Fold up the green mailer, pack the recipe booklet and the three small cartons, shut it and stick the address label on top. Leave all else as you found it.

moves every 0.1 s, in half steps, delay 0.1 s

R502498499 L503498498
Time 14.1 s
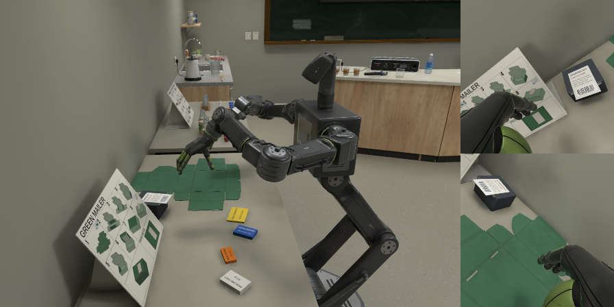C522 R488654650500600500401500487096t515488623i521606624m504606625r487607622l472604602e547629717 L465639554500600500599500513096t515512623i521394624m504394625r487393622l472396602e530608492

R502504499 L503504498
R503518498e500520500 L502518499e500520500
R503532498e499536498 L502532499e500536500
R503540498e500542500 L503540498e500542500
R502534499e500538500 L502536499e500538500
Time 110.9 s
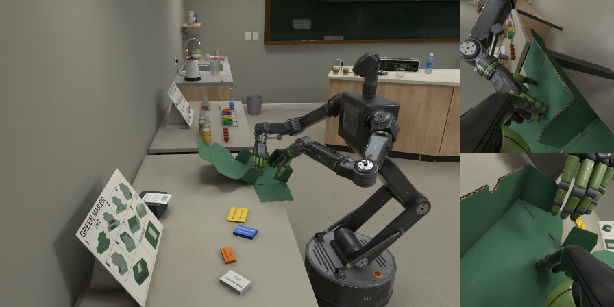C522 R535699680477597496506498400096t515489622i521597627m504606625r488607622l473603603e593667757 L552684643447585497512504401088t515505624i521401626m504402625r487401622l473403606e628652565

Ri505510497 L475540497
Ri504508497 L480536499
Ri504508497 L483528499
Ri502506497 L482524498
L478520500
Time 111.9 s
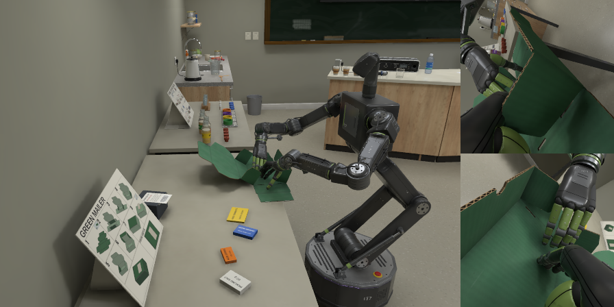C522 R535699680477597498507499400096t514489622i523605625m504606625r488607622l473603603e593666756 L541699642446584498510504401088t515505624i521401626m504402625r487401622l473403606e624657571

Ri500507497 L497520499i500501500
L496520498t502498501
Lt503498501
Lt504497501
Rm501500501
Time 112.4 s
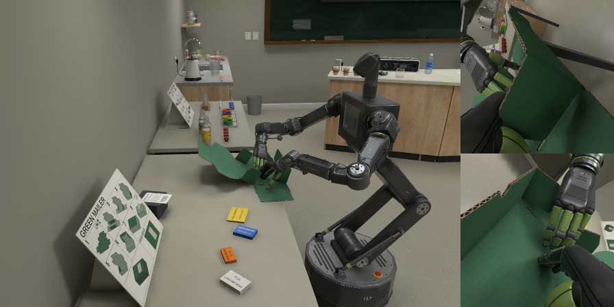C522 R536699680477597498507499400096t513489622i522608623m503606625r488607622l473603603e593666756 L541699642445584498510504401090t512506624i520401625m504402625r487401622l473403606e624658571

Ri500503499 Lt505497501i502501500
Rm502500501
Ri500502499 Lt506496501
hold
Ri500498501 L496518498499500498500t506496501i502502501
Ri500496502 Lt507495501
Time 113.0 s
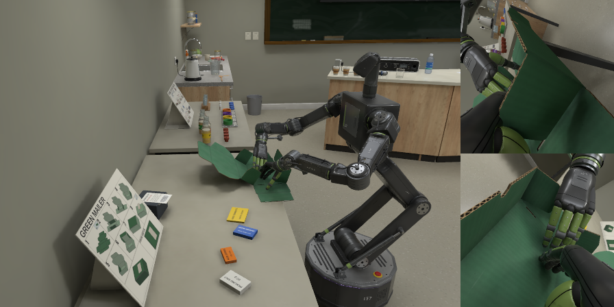C522 R536699680477597497507499400096t513489622i522610622m503606625r488607622l473603603e593667756 L541699642445584498510504401090t513506624i520401625m504402625r487401622l473403606e624658571

hold
Rm503500501
Ri499497501 Lt507495501
Ri499497501 Li502503501
Ri499497501m503501501 Lt508494501
Ri500497501
Li502504500
Lt508493501
Rm503501500
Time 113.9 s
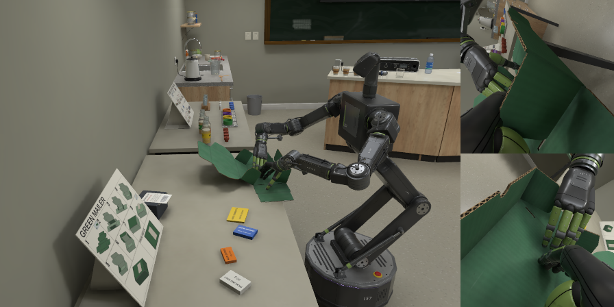C522 R535699680477597497506498400096t513489622i521606624m504606626r488607622l473603603e593667757 L541699642445583498510504401090t514506624i521401625m504402625r487401622l472403606e624658571

hold
Lt508492502i501505501
Rm503502500
hold
Lt509492502i501506502
Lt509491502
Ri501498500
hold
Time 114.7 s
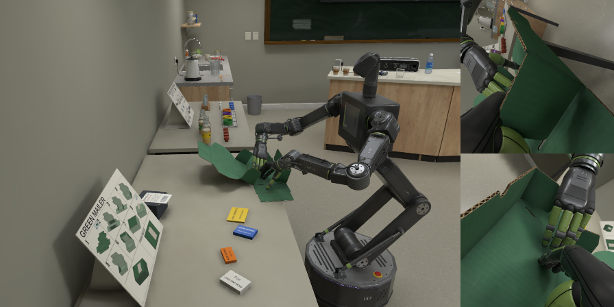C522 R535699680477597497506499400096t513489622i521606624m504606625r488607622l473603603e593667756 L541699642445583498510504401090t515506624i521401625m504402625r487401622l472402606e624658571

Li501506501
Ri500496501 Lt509491502
Ri500494502 Li501507501
Ri500492503 Lt509490502
Ri500490503
hold
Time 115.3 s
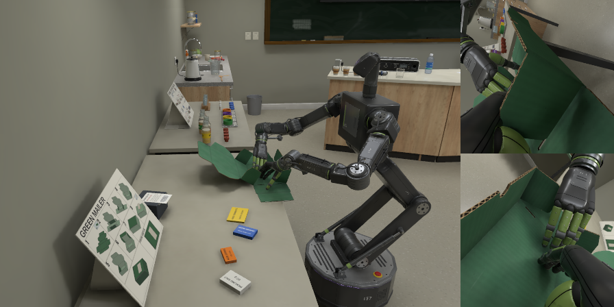C522 R536699680477597497506498400096t513488622i521605624m505606625r488607622l473603603e593667756 L541699642445583498510504401089t515506624i521401625m504402625r487401622l472402606e624658571

Ri500490502 Li500507502
Ri501489503
Ri501488503m501501500 Lt509489501
Ri501487503 Li501507501
Lt503494501i500503500m500501500
Rm500501500 Lt501490502i500505501m500502500
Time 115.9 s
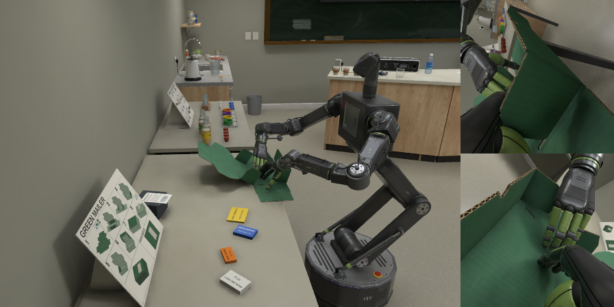C522 R536699680477597496507498400096t513488622i520604625m505607625r488607622l473603603e593667756 L541699642445583498510504401089t515505624i521401626m504402625r487401622l472402606e624658571

Lt501492502i500504501
Lt501494501i501503501m500501500
Ri502488503m499500500 Lt502496501i501502500m500499500
hold
Lt503497501
Rm499499500 Lt503498500i502501500m500501500r500506499l500504502
Ri503488503
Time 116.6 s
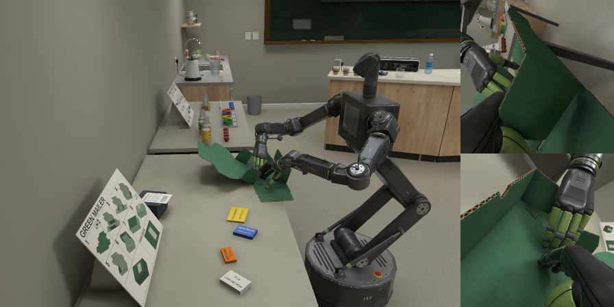C522 R536699680477597496507498400096t513487622i520603625m504607625r488607622l473603603e593667756 L541699642445584498510504401087t512504625i519402625m504403625r487402622l472402606e624658571

Lm500499500r500498500l500498499
Lt503498501
Lt503498501
hold
Ri503488503
hold
Lt503499501
hold
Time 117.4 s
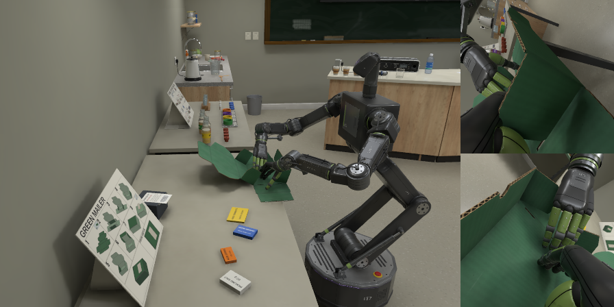C522 R536699680477597496507498400096t513487622i520603625m504607625r488607622l473603603e593667756 L541699642445584498510504401088t512505624i520402625m504402625r487401622l473403606e624658571

Lt503499500
Ri503488503 Lt503497500i501502501m500503500r500508500l500505502
Lt503494501i501503501
Lt503495501i501502501m500501500r500499500l499497499
Lt503496501m500498500
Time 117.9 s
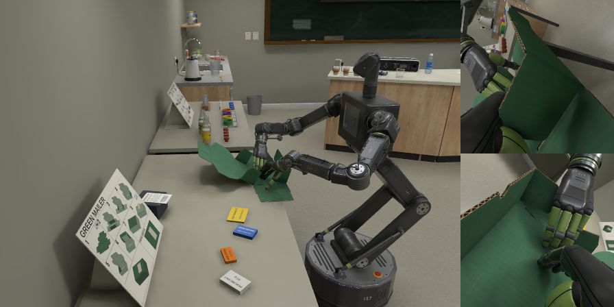C522 R536699680477597496507498400096t513487622i521603625m504607625r488607622l473603603e593667756 L541699642445584498510504401087t512505624i519402625m504404625r488408622l473409608e624658571

Ri504488503 Lt503497501
Lt504498501i502501500
hold
Lm500502500r500507500l500505502
hold
hold
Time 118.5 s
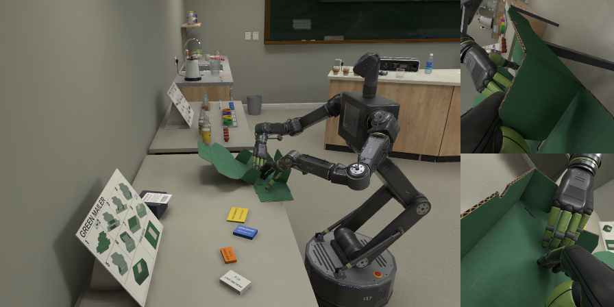C522 R535699680477597496506498400096t513487622i521603625m504607625r488607622l473603603e593667756 L541699642445584498510504401087t512505624i520402625m504403625r487405622l472406607e624658571

hold
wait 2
Rt504508503i502488503m500497500r500498500l500498501 L496522498t503498500
R503534508t502521504i500484502m500488500r500488500l500490505 L496526498
R503524508t502521503i500486501m500488500l500490505 L496532498t503499500m500498500r500493500l499492497
R501508509t503519502m500488500r500489500l500489504 L496534498l499491496
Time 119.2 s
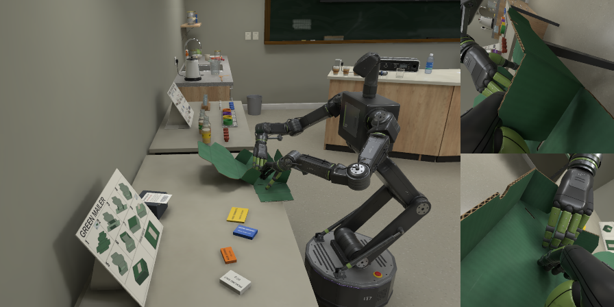C522 R536699680478597496506498400096t512489622i520603625m504599625r488599622l473596606e594667756 L541699642445583498510505401087t511505624i519402625m504404625r487408622l473410609e624658571

R500480507t504516501i501486500m500488500r500489500l500496502 L496536498t504497501m500501500r500502499l500499500
R499450506t503507501i501488500m500495500r500490500l500496501
R498418508t501505500i500496500m500495500r500496500l500498500
R504406517t500508500i500497500r500498500 Lr500501500
R512420533498504497500t501522498i500492500m500494499
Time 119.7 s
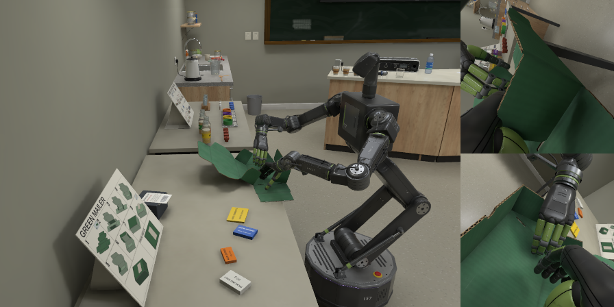C522 R537686682479598497507498400064t515507624i521586625m504587625r488586622l473587609e591663758 L541700642445583499510505401089t510507623i518401625m504405625r488409621l473407608e624658571

R520444549496508493500t500505500i500496500m500498500
R531470570492512491500t500494500i500501500
R539490587488514489500
R544500593487516487500
R545502592489516486500
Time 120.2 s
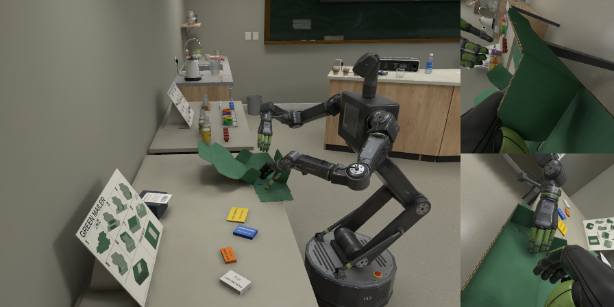C522 R546675700484598491497490401058t515510624i521584625m504584625r488586622l473587609e597660773 L541700642445583499510505401089t510507623i518401625m504405625r488409621l473407608e624658571

R545502592489516486500
R545502592490518488500e584482589
R549502587490518488500
R555502578491518489500
R559506555493518493500
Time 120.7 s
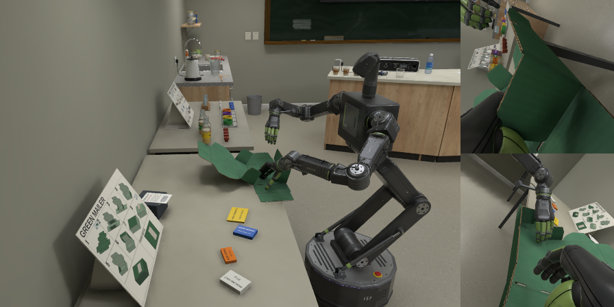C522 R561675725492598482478480404060t515509624i521584625m504584625r488586622l473587609e620658797 L541700642445583499510505401089t509507623i518401625m504405625r488409621l473407608e624658571

R563510531498518497500e587416565
R564518518501518497500e578364562
R564532506501518497500
R548548497499518498500e521362515 Le500508504
R515560486499514498500e503496501 Le500508504
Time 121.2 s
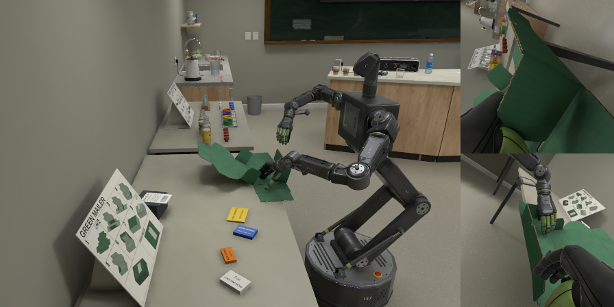C522 R580680731491598481461480410060t515509624i521584625m504584625r488585622l473587609e643627814 L541700642445583499510505401089t509507623i518401625m504405625r488409621l473407608e624658571

R478556481500512500500e501608494
R453542483500512500500e494638480
R438520481500512500500
R432508480502514499500
R434508476503516498500r499500500
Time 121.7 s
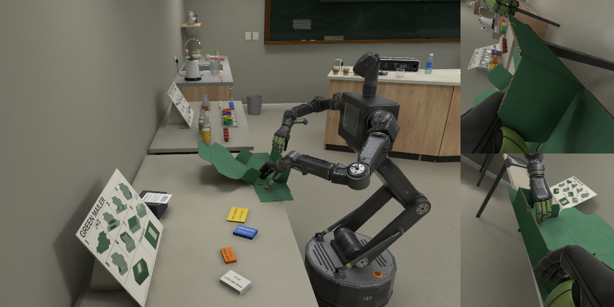C522 R571690727488598481451478416060t515509624i521584625m504584625r488585622l473588609e641646810 L541700642445583499510505401089t509507623i518401625m504405625r488409621l473407608e624658571

R441508464502514499500 Lt506497502m500497500r500492500l499494497
R451504453500512500500l500498500
R469500444500510500500l500499500
R487500435 Lt506496501
R500500431m500501500 Lt506493502i504502501m500501500
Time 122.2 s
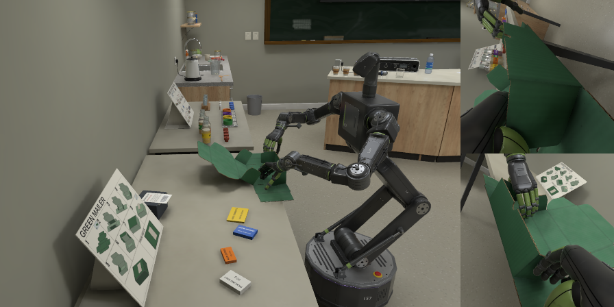C522 R559691716487598483441479422057t515509624i520579625m504584625r487585622l473586609e629663798 L541700643444583499510505401090t509507624i517402625m504402625r487401621l472402605e624658571

R510502427502494499500i502507500 Lt506491502i504503501
R515502438502486499500i502504500
R516500451500480500500i501503500 Lt507493502i504503501
R513500472500478500500i501502500 Lt507494502i504503501
R507502488500480500500 Lt507495501i504502501
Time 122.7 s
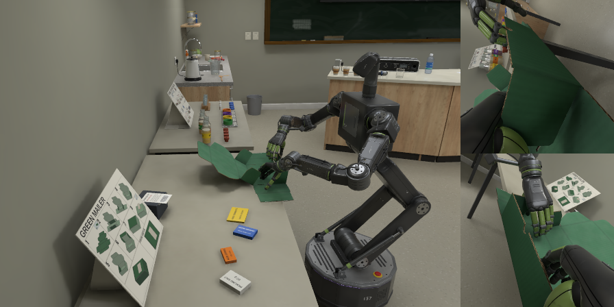C522 R562691700489598482450479416061t515509624i521586625m504584625r487585622l473586609e621671788 L541700642444583499510505401089t508506624i517401625m504403625r487401621l472401605e624658571

R504500495499488498500i501500500 Li504503501m500502500r500508500l501506503
R503494498
R503478505i502499500 Li504502501
R506456513500502500500 Lt507495502
R512436518500504500500i502497500
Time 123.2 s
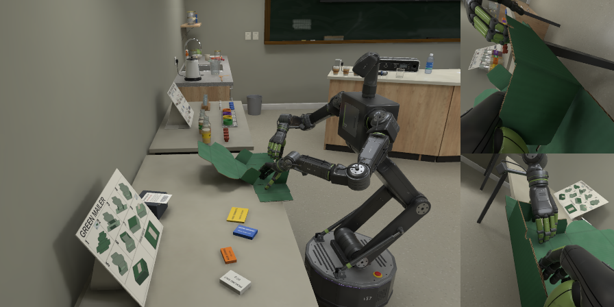C522 R564688700490598482455479413062t515509624i521587625m504584625r487585622l473586609e619669788 L541700642444583499510506401089t508507623i517401625m504405625r488409621l473407608e624658571

R514432517500504500500i501497500
R509446513500504500500i500498500
R505466508i499499500 Lt507496501
Ri499500500
hold
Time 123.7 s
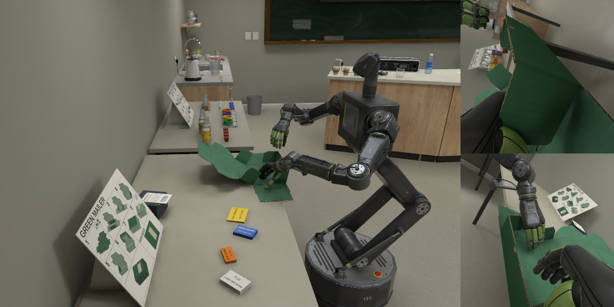C522 R567674704489598482453479415060t515509624i522584625m504584625r487585622l473586609e618663792 L541700642444583499510505401089t508506623i517401625m504405625r488409621l473407608e624658571

hold
hold
hold
hold
R493502500
R492502498
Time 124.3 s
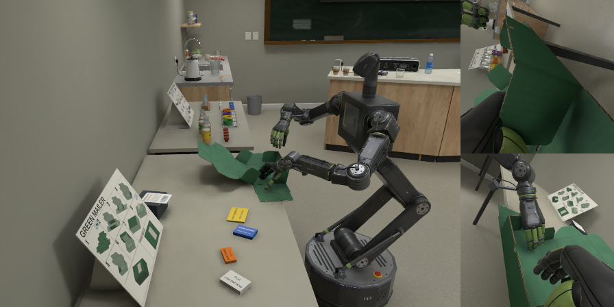C522 R567674704489598482453479414060t515509624i521584625m504584625r487585622l473586609e618663792 L541700642444583499510506401089t508507623i517401625m504405625r488409621l473407608e624658571

hold
R494502499
hold
hold
R490502499502498503500t500491500i500509500m500509500r500509500l500508498
R486504500505494508500t500480499i500517500m500521500r500521500l499517494
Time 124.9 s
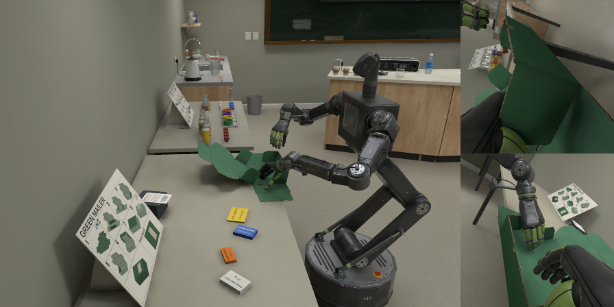C522 R566674704489598482453479414061t515509624i521584625m504584625r487585622l473587609e617663792 L541700642444583499510505401089t508507623i517401625m504405625r488409621l473407608e624658571

R477508498508488516500t500480499i500517500m500520500l499516494
R472510497510484522500r500512499
R468510499512480526500i500506498r500504499l500503498
R468510499512480526500i500503499
R467512497512480526500r500501500
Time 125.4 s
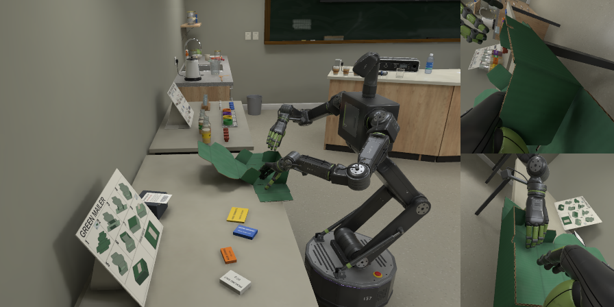C522 R559676704473595488470480407096t515488623i521604625m504606625r487606621l472603603e615663791 L541700642444583499510505401089t508507623i517401625m504405625r488409621l473407608e624658571

R467512497512480526500
R467510497512480526500
R468512499512482526500
R468512499512482526500
R468512499512480526500
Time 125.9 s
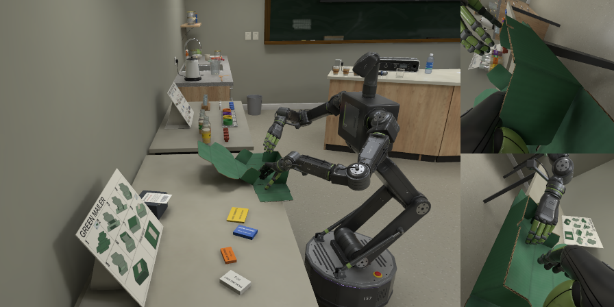C522 R551679704452587492492487401096t515488623i521606624m504606625r487607621l473601604e614663789 L541700642444583499510505401089t508507623i517401625m504405625r488409621l473407608e624658571

R468514499511482524500
R467518497510484522500
R469528496506488517500
R470538493504494509500
R471546492
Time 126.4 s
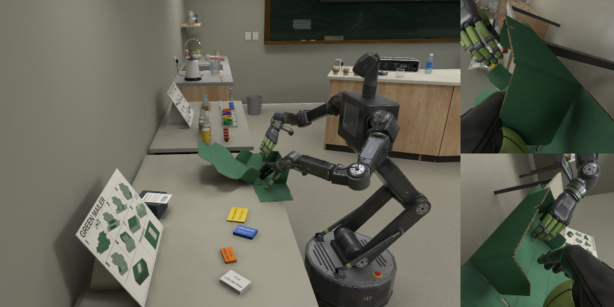C522 R542684703436577492508496400096t515488623i521606624m504606625r487607621l473601604e613664788 L541700642444583499510505401089t508507623i517401625m504405625r488409621l473407608e624658571

R474548493
R481540496
R486532497
R489528498500498500500
R489524498
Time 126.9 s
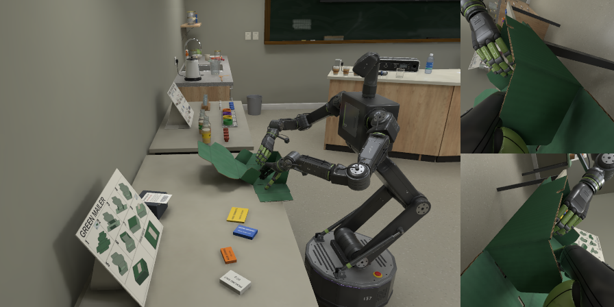C522 R537695702436576492509496400096t515488623i521606624m504606625r487607621l473601604e613668784 L541700642444583499510505401089t508507623i517401625m504405625r488409621l473407608e624658571

R487520499 L500530496
R487518499 L500526496
R490520499 L501514497
R494522499 L503496498t507498502i504502501m500497500r500492500l499494497
R500520500 L508466497499500491500
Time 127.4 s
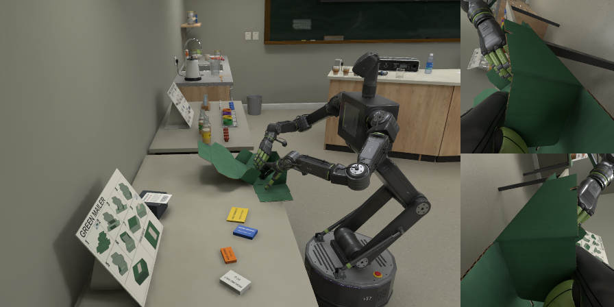C522 R534699701436576491509496401096t514487623i521606624m504606625r487607621l473601604e612669782 L541700642445584499510505401088t509506623i518400625m504405625r487409621l473407608e624658571

R504522502 L512434497502502484500r500494500
Rt503502501 L514408496505504478500t501500500l500499500
L515402493505506475500l501501501
Rt504502501i502498501 L512420492505506478500i500499500l501501501
Rt505503501 L507446496504504483500l500499500e484468501
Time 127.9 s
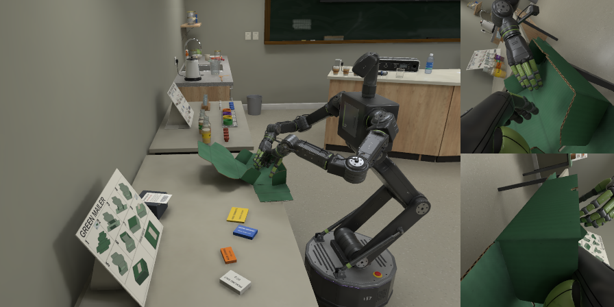C522 R534700701437577491509496401096t512487622i520607624m504606625r487607621l473601604e612670782 L545680641460592503507506400087t515504625i521402626m504402625r487401621l472402606e620649570

Rt506503501 L503472498
Ri503498501
Rt507504502
hold
Rt508505502i503497501
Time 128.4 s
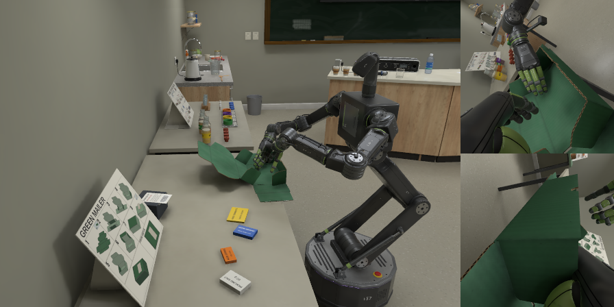C522 R534700701436577491509496401096t513486622i520607624m504606625r487607621l473601604e612669782 L546675640465594504507507400088t515505625i521401626m504402625r487401621l472401605e618645570

hold
Rt508505502i504497501 L501498502
L503498501
Rt509505502i504496502
Rt509506502
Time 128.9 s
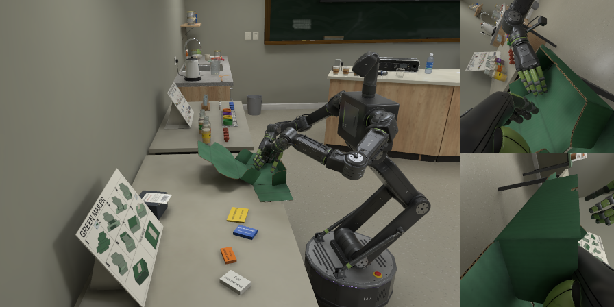C522 R534699701436576491510496401096t513487622i521607624m504606625r487607621l472602604e612669782 L546675640465594504507507400088t515505625i521401626m504402625r487401621l472401605e618645569

hold
Rt509506502i503495502
R504522502 L505498497503500498500t500489500i500511500m500512500r500512500l500507503
R504524502t510507502 L512498490508498497500
R504526502 L524500478514498500500t500490500i500510500m500512500r500512500l500507503
R504530502 L539504465523498499500t500490500i500510500m500512500r500512500l500513502
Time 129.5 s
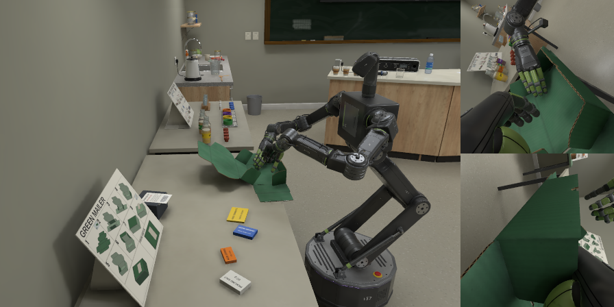C522 R534699701436576491509496401096t514486622i521607624m504606625r487607621l472602604e612669782 L547675639466594506507509401071t515496625i521410626m504411625r487410622l472406607e620646568

Rt510508502i503495502 L549504454530496495500t500490500i500510500m500512500r500512500l500515501
L553504449533496495500t500490500i500510500m500512500r500512500l500512500
R504530502t511509503 L554506451536496496500t500491500i500512500m500513500r500512500l500510500
Rt511508502i504494502 L554510451534496494500t500491500i500513500m500512500r500512500l500512500
Rt511507502 L552516452534496494500t500490500i500514500m500512500r500512500l500512500
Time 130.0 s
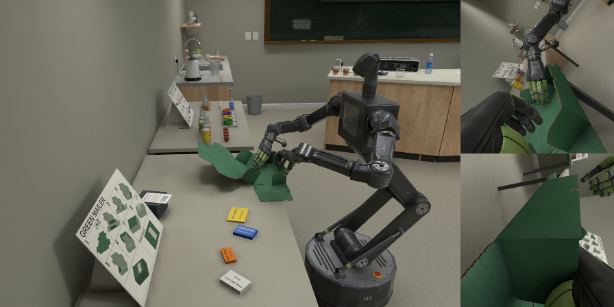C522 R534699701435576491510496401096t514486622i521606624m504606625r487607621l472602603e612669782 L561676628468589531511536408041t515483625i521425626m504429626r487428622l472424609e641649557

Rt512506501 L550524456534496494500t500488499i500508499m500506499r500505500l500510500
Rt512506501 L547534458534496494500t500489499i500507499m500504499r500504500
Rt512505501 L544542457534496497500t501491498i500507498m500504499r500502500
Ri504493502 L544546457534496497500t500498500i500502500m500501500e553532509
Rt513504501 L544548457534496494500t500496499i500502500m500501500e548550519
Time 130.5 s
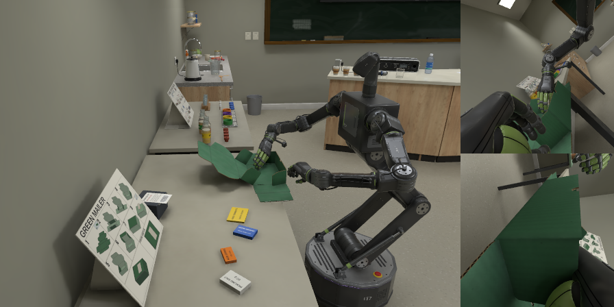C522 R534699701435576491510496401096t514486622i521607624m504606625r487607621l472602603e612669782 L575683615470576558517564425011t515467624i521441625m504441625r487439622l472438609e661652553

Ri504492503 L540554462530498495500t501485495i499507498m500503499e540562529
Rt512505501 L532564472524498496500t500498500i500501500m500501500e528570539
Rt511505501 L522576486517498496500t501493498i500504499m500502499e514578548
Rt510505501i504492502 L513590499509500496500t499508503i500495501m500497501e500582559
L500596507i500496501e481574560
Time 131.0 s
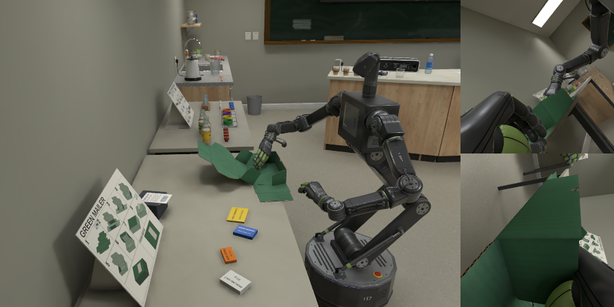C522 R534699701435576491510496401096t514486622i521606624m504606625r487607621l472603603e612670782 L585698606469560574521580444001t516460622i521445624m504443624r487440622l472438609e671668561

Rt509505501 L487594513e465554549
Rt507505501i504491503 L474586515e448540541
Rt508505501i504490503 L459576517e435532540
Ri504488504 L455558519e436522534
Rt506505501i504487504 L463536517
